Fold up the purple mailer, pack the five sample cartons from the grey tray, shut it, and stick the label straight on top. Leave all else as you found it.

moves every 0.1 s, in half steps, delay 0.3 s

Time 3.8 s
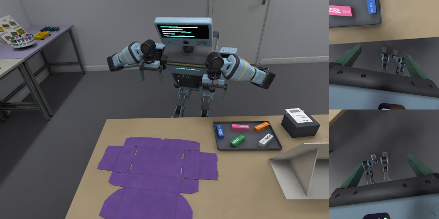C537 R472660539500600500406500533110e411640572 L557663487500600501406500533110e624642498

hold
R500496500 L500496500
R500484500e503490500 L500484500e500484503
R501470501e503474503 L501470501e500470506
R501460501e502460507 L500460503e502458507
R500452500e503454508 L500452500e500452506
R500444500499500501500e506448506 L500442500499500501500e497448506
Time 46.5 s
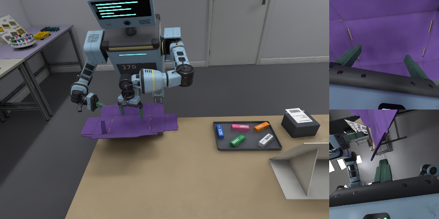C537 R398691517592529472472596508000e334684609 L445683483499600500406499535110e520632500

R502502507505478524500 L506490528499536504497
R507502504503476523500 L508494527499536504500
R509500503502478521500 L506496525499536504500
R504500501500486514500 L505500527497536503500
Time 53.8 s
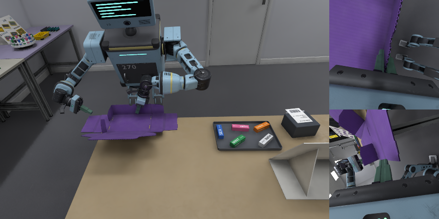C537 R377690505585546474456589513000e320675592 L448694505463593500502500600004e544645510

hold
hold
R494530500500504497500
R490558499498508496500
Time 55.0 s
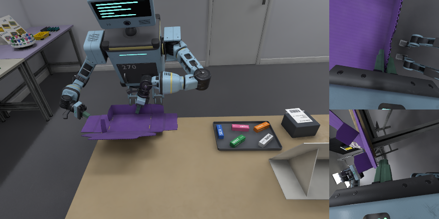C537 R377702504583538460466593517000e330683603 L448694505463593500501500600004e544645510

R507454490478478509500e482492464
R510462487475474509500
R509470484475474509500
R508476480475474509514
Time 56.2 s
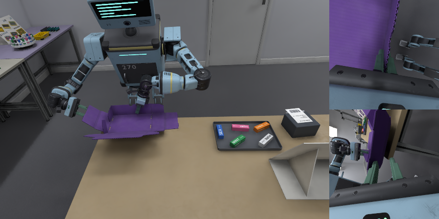C537 R381683491591538485460579454030e325680576 L448694504463593500501501600004e544645510

R510496443476474502500
R511498442476474502517
R514498442480472501500
R518498440483472500518
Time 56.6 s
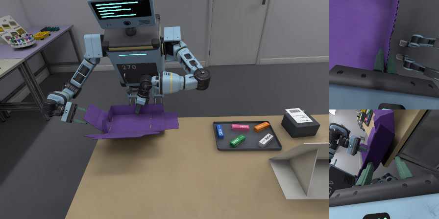C537 R383682480593537497471568432057e330679559 L448694504463593500501501600005e544645510

R527498443487470499500
R537498450493468499516
R546498458496468499500
R550498468499470499508
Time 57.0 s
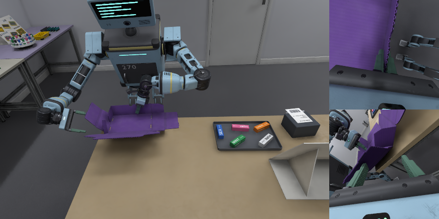C537 R386681467592537513489556418089e338673539 L448694504463593500501501600005e544645510

R556498482500472500500
R565498493500474500500
R564498503499478499497e550458465
R551492516494486497500e506502500
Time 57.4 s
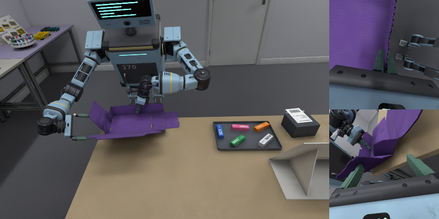C537 R396680459587535535511554417110e352660519 L448694505463593500501501600005e544645510

R533486529491494495487e471540528
R517486543e450552541
R508486549500502500485e442542547
R508494546509508503500e449538545
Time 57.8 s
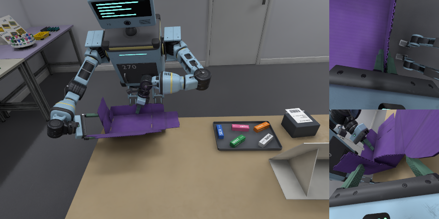C537 R408679461581535546525551418101e362653512 L448694505463593500501500600005e544645510

R511502538514514505491
R511508524513522504500
R509508511509528503500
R506508506507518501500 L497500494500500500495
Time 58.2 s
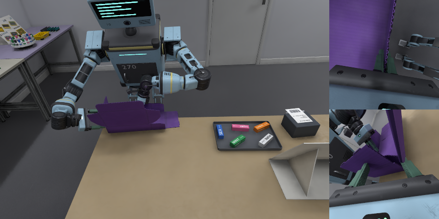C537 R410675470584535542521552417073e350662521 L448694505463593501501500600004e545645510

hold
R503506503504500501500
hold
hold
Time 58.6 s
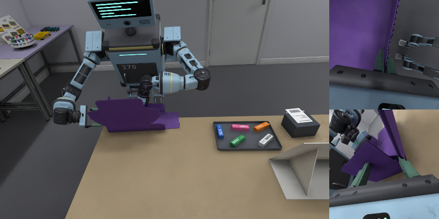C537 R411675472589534530507555417072e343668530 L448694505463593501501500600003e545645510

hold
R506504500501514501500
R508504500500530500503
R507506501497536500500
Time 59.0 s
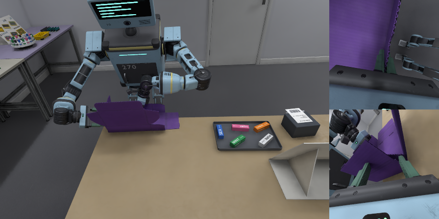C537 R411676472589535529506555417072e343668530 L448694505463593501500500600003e545645510

R508506500493536502495
R507508498490534504500
R507512496487534507494
R507518496485534513500 L497500500500502500500
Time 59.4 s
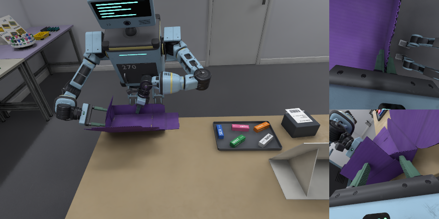C537 R412676472593535509488554416075e338672538 L448694505463593500501500600003e545645510

R506520494485532519497
R501518493486528523500
R501520493488524527500
R500524494489524531500
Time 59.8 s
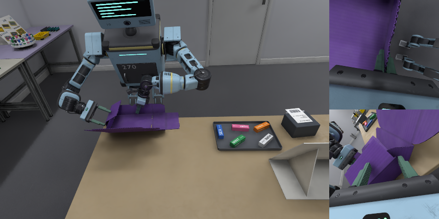C537 R414678472590541482464544418067e332675548 L448694505463593500500500600003e545645510

R496526496492522534500
R494532497497520535500
R493538499500520538497
R492540500504520540500
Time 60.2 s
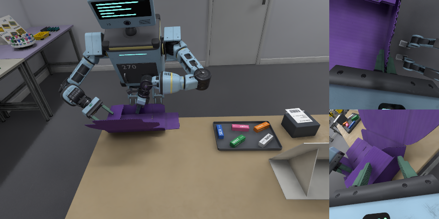C537 R414678471576554463442528423067e328673550 L448694505463593499500501600003e545645510

R492538500507522537495
R489544503511524535506
R487550505514528535504
R490558510515532534500
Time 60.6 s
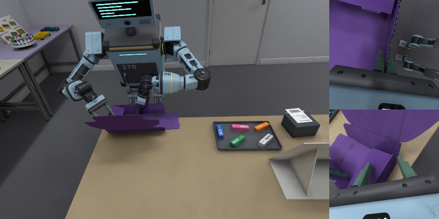C537 R414679472556568453428513432063e329671546 L448694505463593499500501600003e544645510

R490564513515534531490
R490570513518534525500
R488576513519536521495
R498502496500498500500 L498502496500500500500
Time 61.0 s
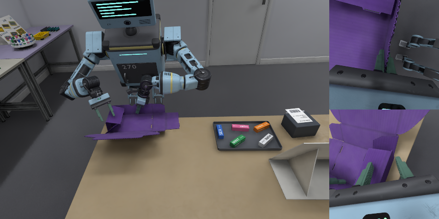C537 R413679474536577448413506450053e335671540 L448694505463593500500500600003e544645510

R497502492497482500504
hold
hold
hold
